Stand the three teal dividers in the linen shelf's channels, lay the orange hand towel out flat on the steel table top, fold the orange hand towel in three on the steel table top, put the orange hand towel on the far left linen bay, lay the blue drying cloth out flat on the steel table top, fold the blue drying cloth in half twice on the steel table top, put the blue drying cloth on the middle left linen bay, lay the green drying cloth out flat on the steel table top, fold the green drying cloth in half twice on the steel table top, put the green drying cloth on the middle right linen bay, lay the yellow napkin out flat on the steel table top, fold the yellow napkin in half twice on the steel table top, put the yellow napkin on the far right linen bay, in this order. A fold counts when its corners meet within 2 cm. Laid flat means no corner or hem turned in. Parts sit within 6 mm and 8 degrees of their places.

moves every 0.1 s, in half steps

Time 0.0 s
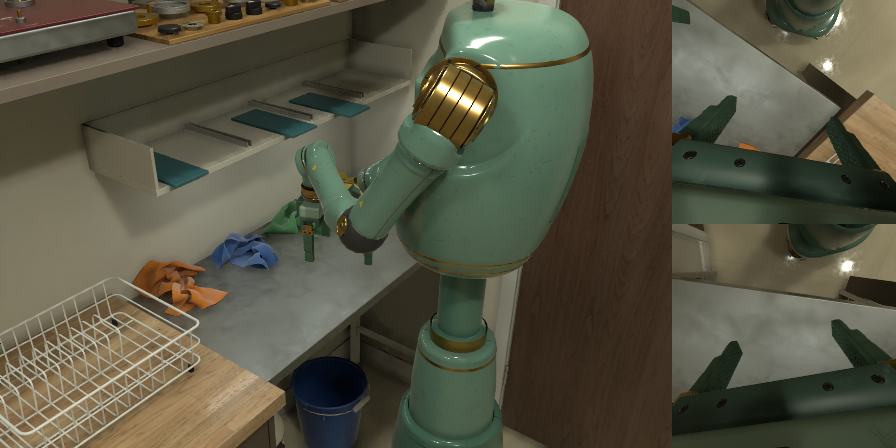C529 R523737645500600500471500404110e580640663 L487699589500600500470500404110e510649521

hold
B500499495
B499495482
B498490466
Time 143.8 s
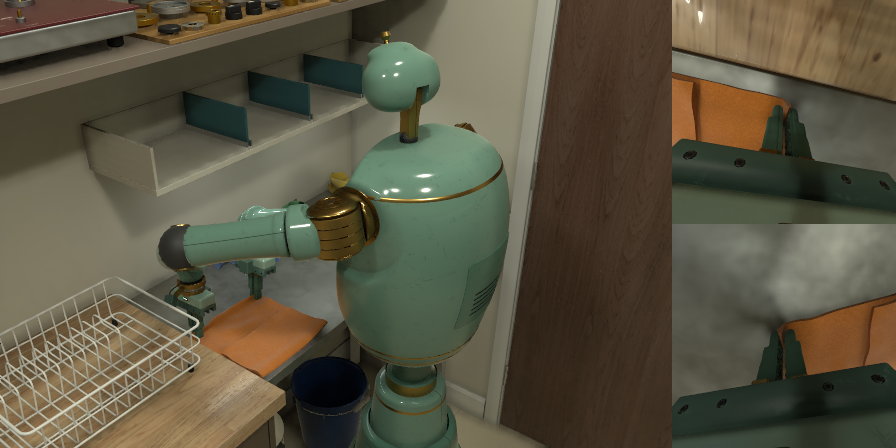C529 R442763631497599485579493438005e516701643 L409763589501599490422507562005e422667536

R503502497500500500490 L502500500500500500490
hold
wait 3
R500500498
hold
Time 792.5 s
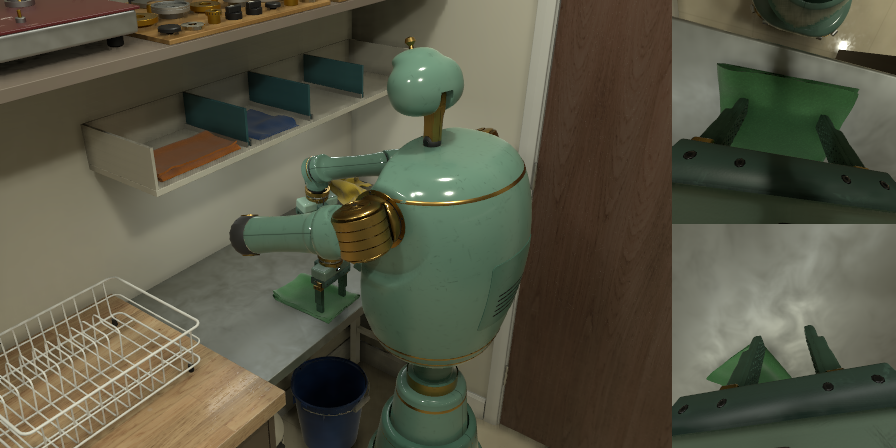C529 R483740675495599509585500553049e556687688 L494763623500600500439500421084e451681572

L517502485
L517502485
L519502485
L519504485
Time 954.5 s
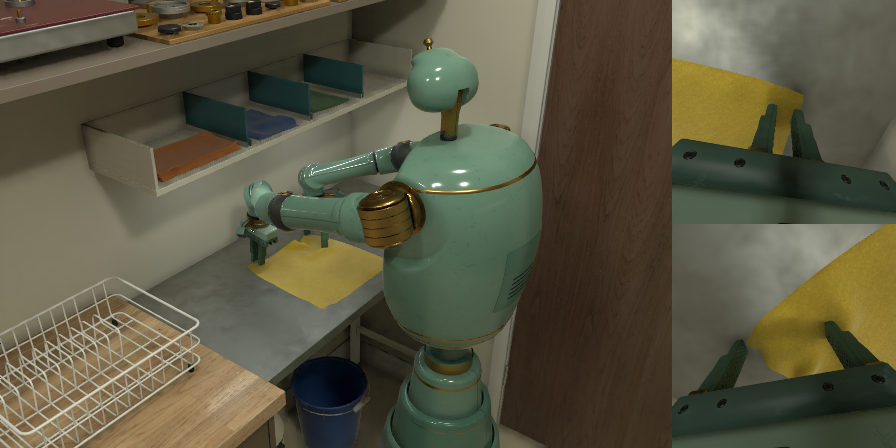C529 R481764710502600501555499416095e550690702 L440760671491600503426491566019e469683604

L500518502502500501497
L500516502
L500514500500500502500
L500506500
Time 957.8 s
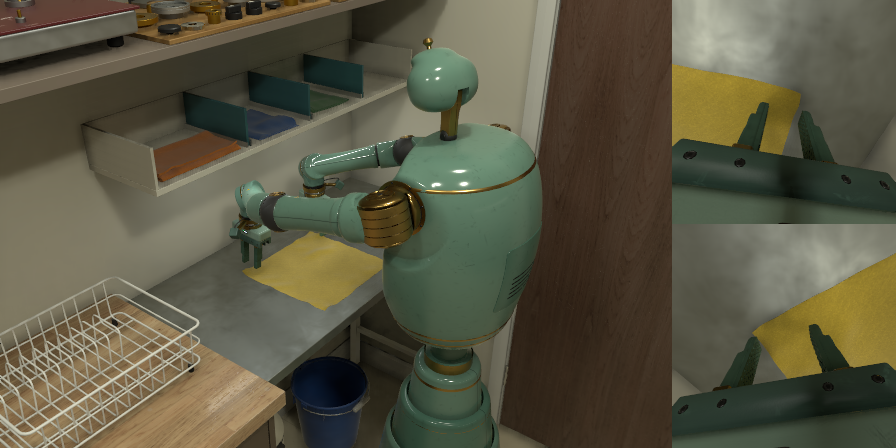C529 R481757714502600502562500422060e551687704 L436757665494600500422495563038e464681600

R495494512502474500500 L501494496497502497500
R495496512502476500495 L501494496497502497500
R494498510500482500500 L501496496
R496498507500488500500 L501498496500500498500
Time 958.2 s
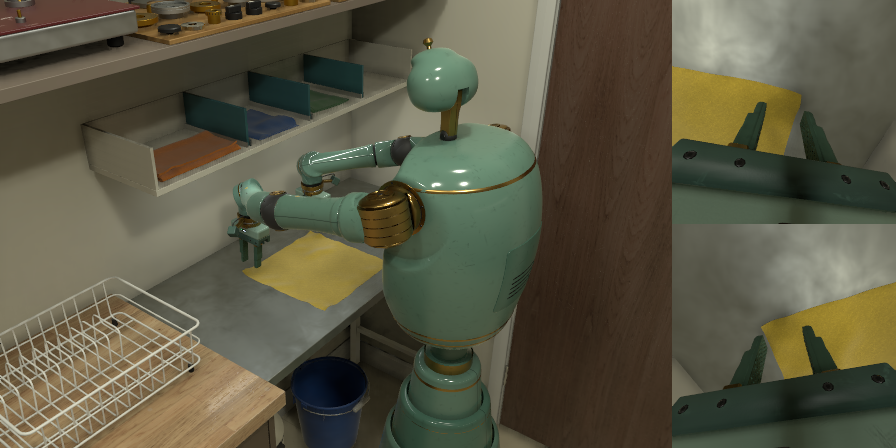C529 R480756717502600503575501434045e549686703 L436756664496600498423498564043e465681601

R499498502500492502500
L500498498500500500505
R502500500502500500500
L500498500500500500497
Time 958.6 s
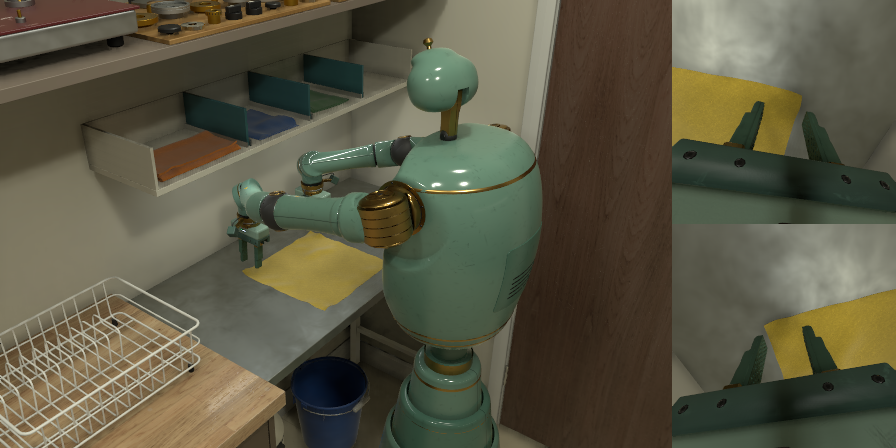C529 R480756717501600503577501436045e549686703 L436756664497600498423499564048e465681601

hold
L502500500
hold
hold
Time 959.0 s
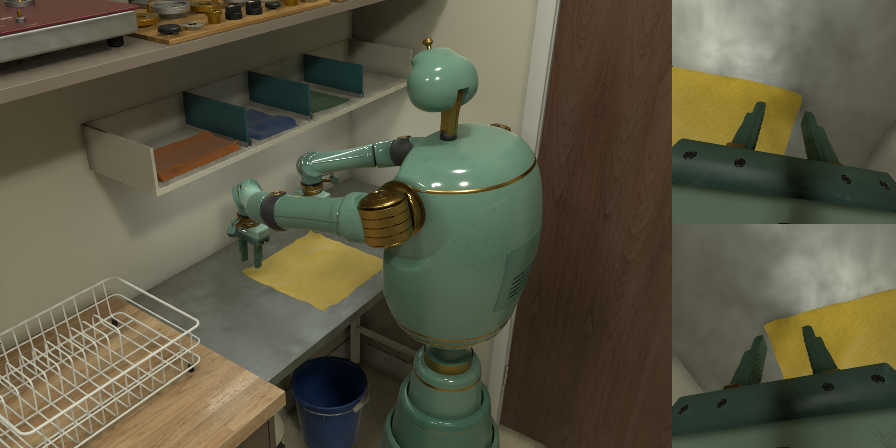C529 R480756717502600504577501436045e549686703 L436756664497600498423499564045e465681601

hold
R500498500 L500498500
R500496500e502500508 L500496500e491500496
Re504506515 L502496500e482504492
Re507512519 Le476508488
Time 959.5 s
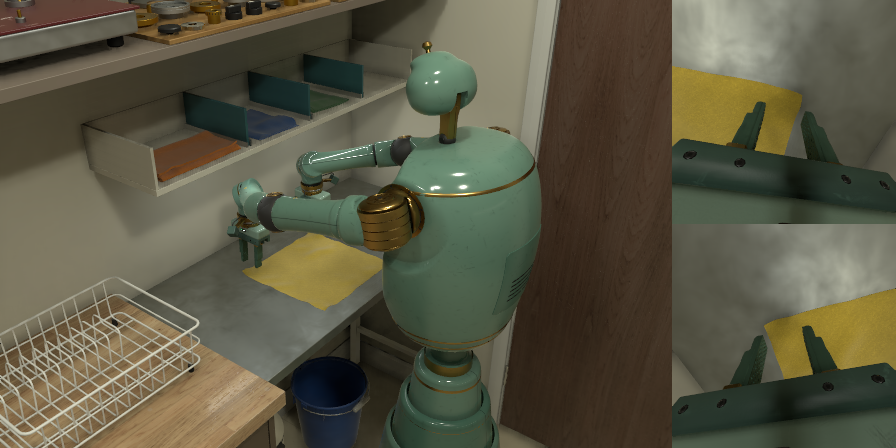C529 R480756717501600504577501436045e549687705 L436756664497600498423499564045e463681600

Re507516521 Le474512488
Re506520523 Le474514488
Re505520521 Le475514490
Re505520519 Le477514491
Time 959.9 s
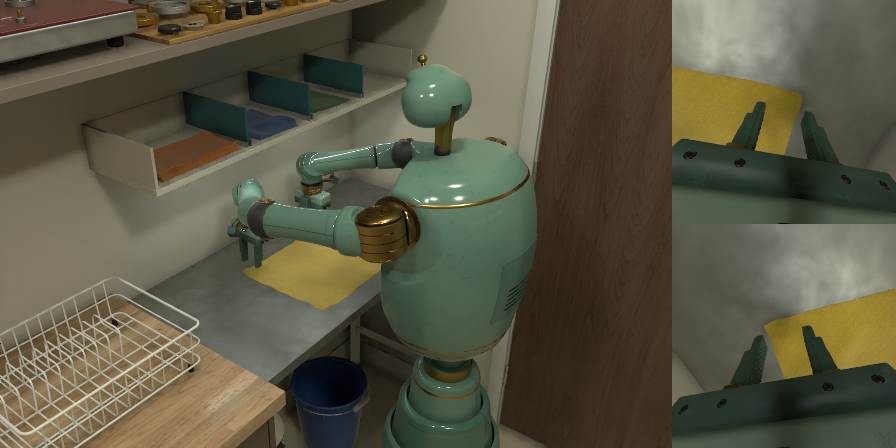C529 R480756717501600504577502436045e551691709 L436756664497600498423499564045e457684597

Re502518516 L500498500e482512494
R502500500e501514512 L502500500e487512497
R502502500e500508508 L501502498e491510498
hold
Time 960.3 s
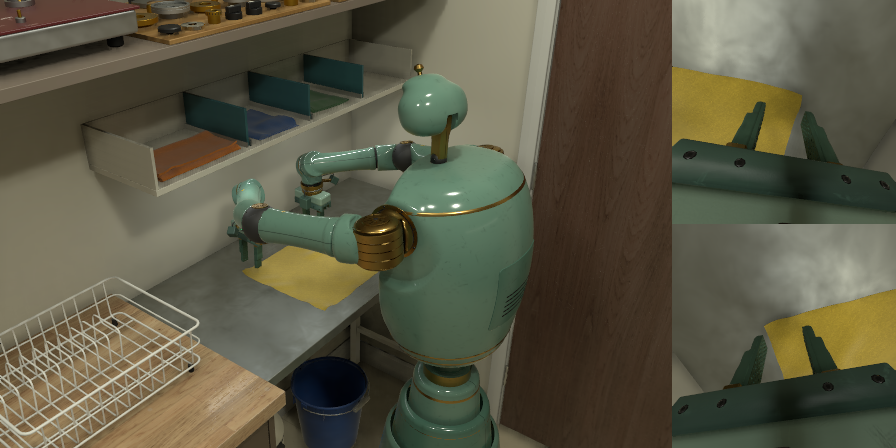C529 R480756717501600504577501436045e551694712 L436756664497600498423499564045e454686596

hold
hold
L502500500
hold
hold
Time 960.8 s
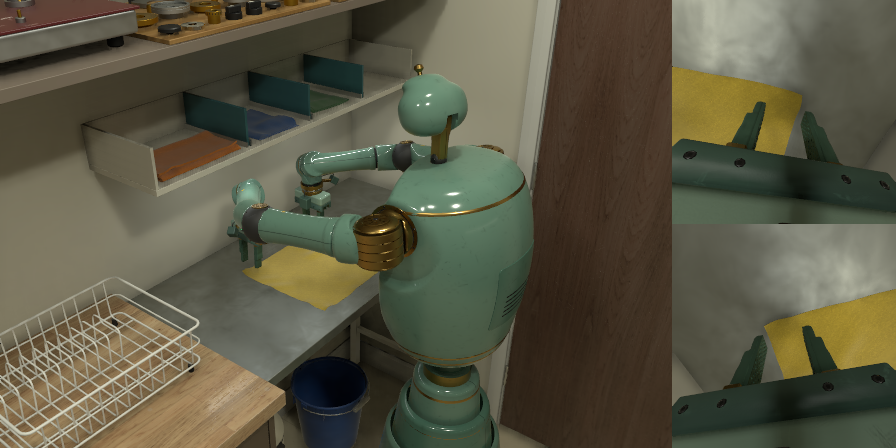C529 R480756717502600504577501436045e551694712 L436756664497600498423499564045e454686596

R498502499 L498500500
R494504500 L497504503
R490510501498498500500 L495510503
R488514503 L495512503500498500500
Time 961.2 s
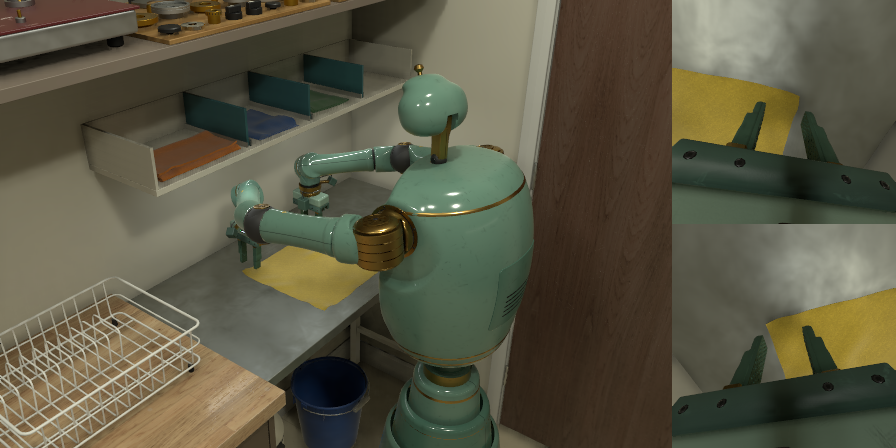C529 R478758717502600503577501437045e549695711 L435758665497600498423499564045e455687597

R490518502500498500500 L496516501500496500500
R492520500 L498520500
R496520499500498502500 L500520500
R500518500 L502518501
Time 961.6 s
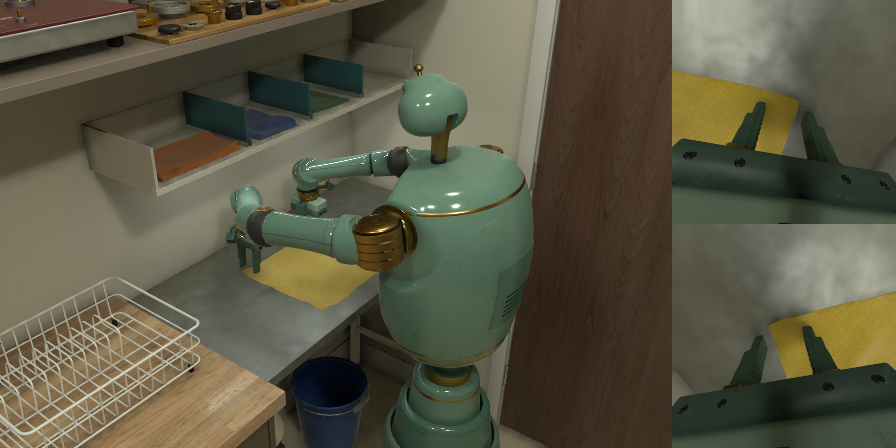C529 R477763718501600503578501438045e547697708 L434762665497600498422499563045e456690598

R502514500 L502516501
R500510500 L502512500
L500506498
hold
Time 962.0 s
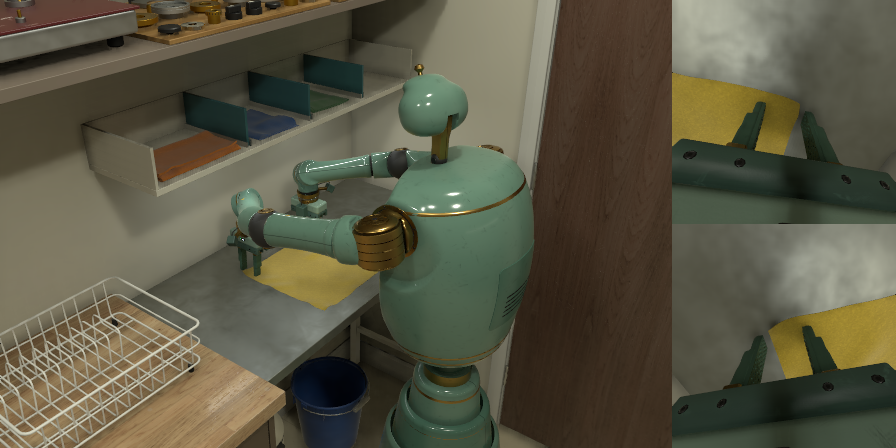C529 R477764718501600503578501438045e547698708 L435764665497600498422499563045e457691599

L500502500
hold
R502504500500500500496 L500502500500500500496
R501504498 L502502500
R503504497502500500495 L503502497500500500495
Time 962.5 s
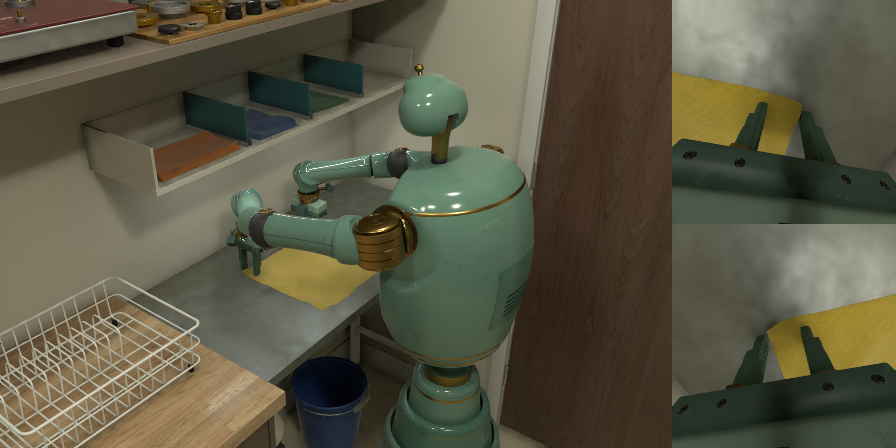C529 R477764718501600503578501438036e547698708 L435764665498600498422499563036e457691599

R505506497 L505502495
R507506496500500500493 L505500495498500500494
R507506496 L503502495
R508504498500500500496 L503502497500500500495
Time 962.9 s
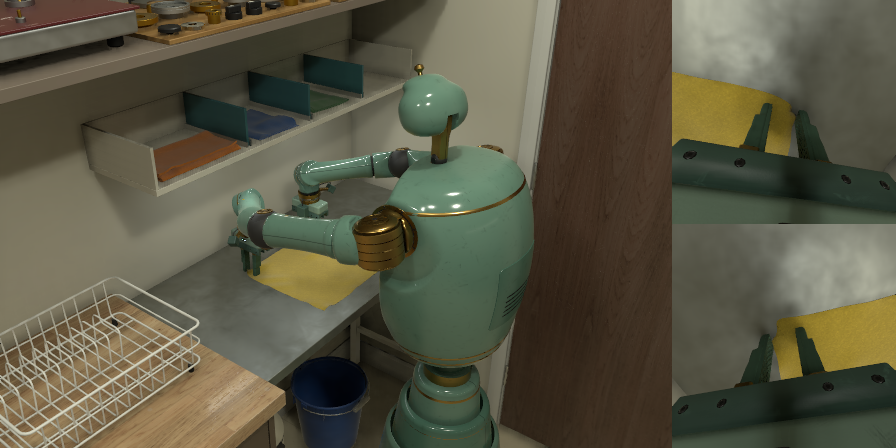C529 R477764717501600503578501438025e548698709 L436764664498600497422500563025e457691598

R508504498 L505502497
R507506496500500498494 L503502497500500500495
R507506496 L505502497
R507506496500500498495 L505502495500500498494
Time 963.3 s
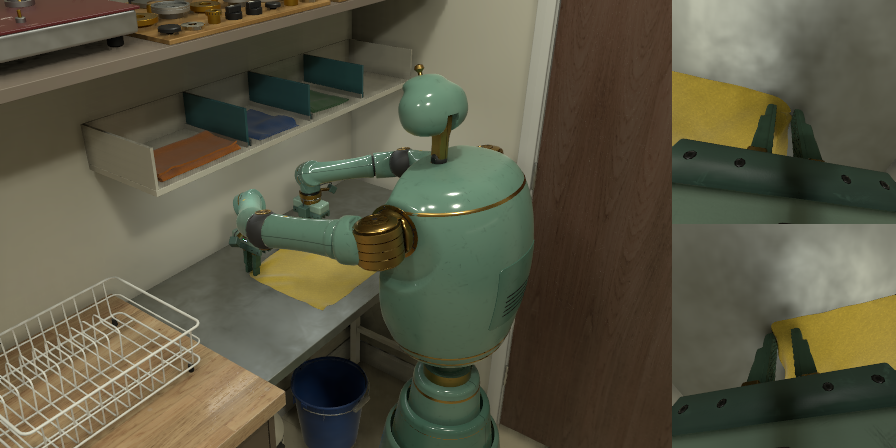C529 R479764716502600502579500438015e549698709 L437764663498600497422500563014e456691597

R507506496 L505502495
R507506496500500498494 L505500495498500500495
R507506494 L505500495498500500500
R507508494500500498494 L505502495500500498495
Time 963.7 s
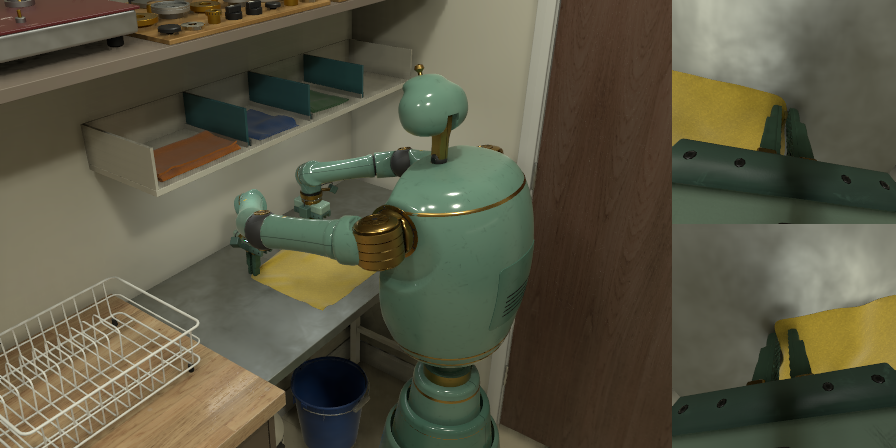C529 R480763716502600502579500438010e550698710 L438764662498600497422501563002e455691596

R507508494500500498494 L505500495
R507510494498500500495 L505500495
R507508496498500500495
R506510499
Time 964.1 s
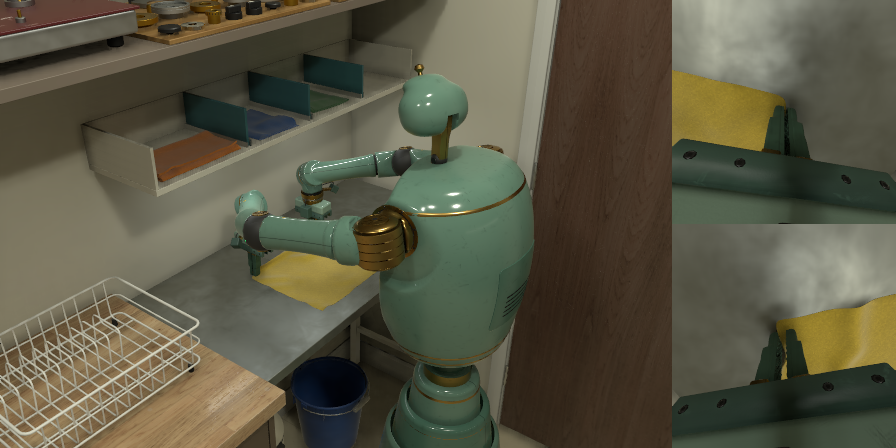C529 R480763715502600502579500438007e551698711 L438764662499600497422501563002e454691595

hold
hold
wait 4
L499502502
hold
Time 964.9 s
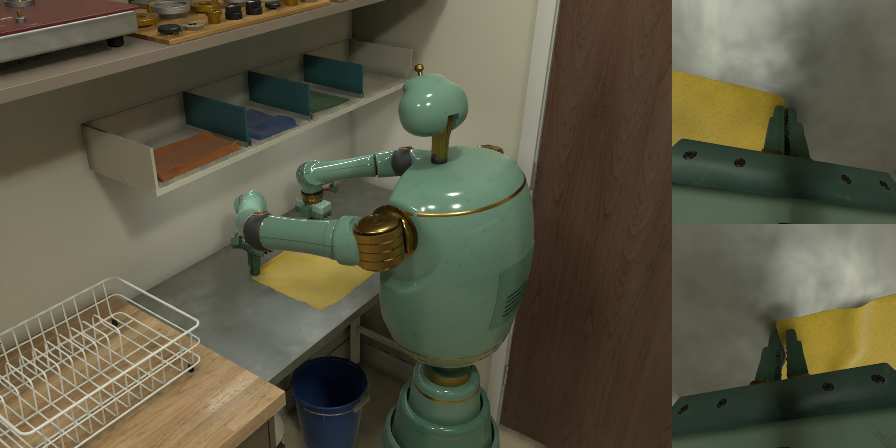C529 R480763715502600502579499438007e550698711 L438764662499600497422501563002e454691595

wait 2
R504508499 L500498500
R502504500500500500500 L500496500500498502500
R502500500 L500492500
R501498498500500502500 L502488500500498502500
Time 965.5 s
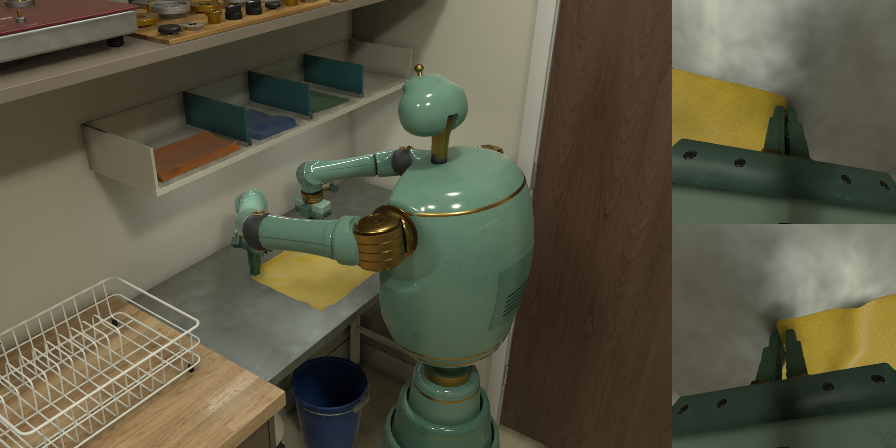C529 R480762715502600502579500438006e551697711 L438763662498600497421500562002e454690595

R502494500503500505500 L504486499503500503500
R504490499504500507500 L504486499505500505500
R506488499504500507500 L503484497507500504500
R503486497504500507500 L503484497507500504500
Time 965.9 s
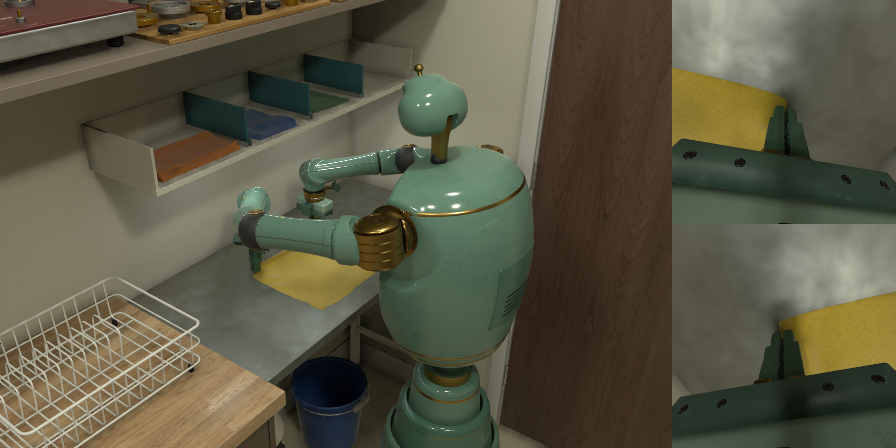C529 R481761715498600505579505438002e554697713 L439760662495600500421496562002e452688591

R503486495504500507500 L505486497505500505500
R505488495503500505500 L505488495505500505500
R505490497501500504500 L505492497503500503500
R505492497501500504500 L501494498503500503500
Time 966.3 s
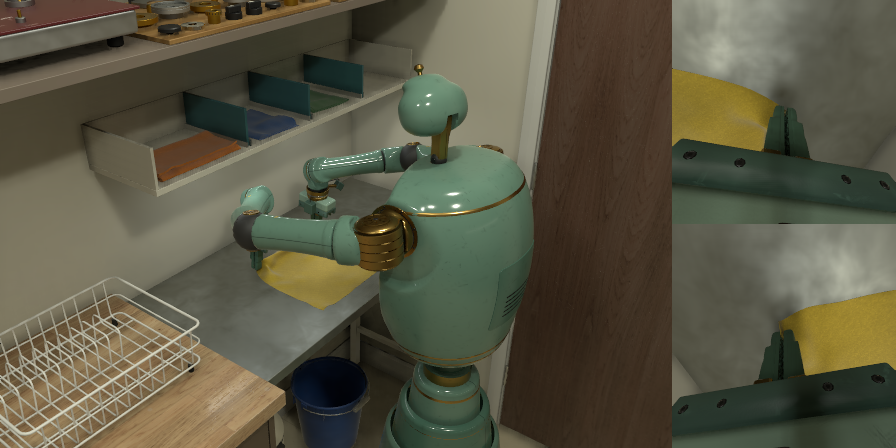C529 R481758714494600507578509438002e557696715 L440758661492600504422491561002e450687588

L501496498
hold
hold
hold
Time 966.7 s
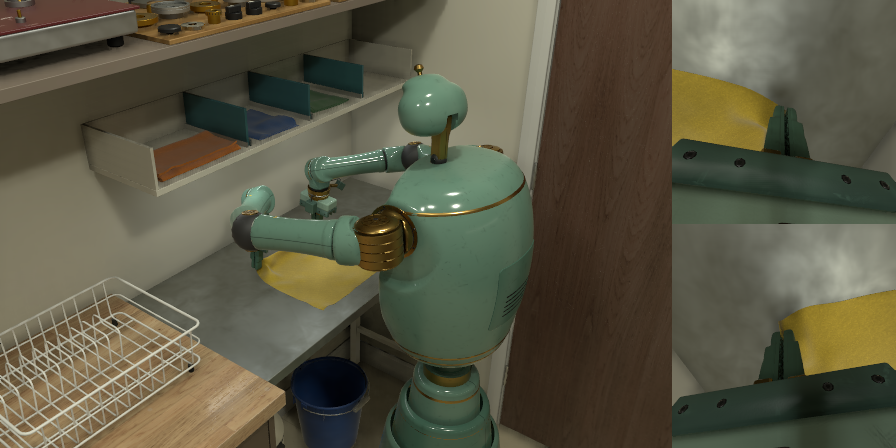C529 R482758713493599507578510439002e558696716 L440757661491599505422490561002e449686587

R503494497502500501500 L503492497500500502500e497488497
R507486496503500505500 L506486492503500503500
R511478493504500507500 L510478491506500507500
R512472491507500511500 L512472491508500508500
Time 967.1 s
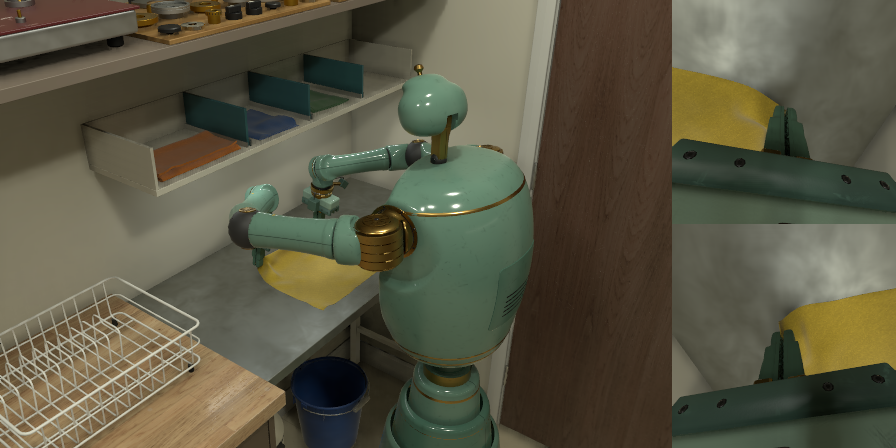C529 R483754712488599510578515439002e560695717 L441754660487599508422485561002e448683585

R514468488509500512500 L515470486511500510500
R517466485509498512500 L516468483511500512500
R519468485507498513500 L519466485511500510500
R519470485507500513500 L519468485509500510500
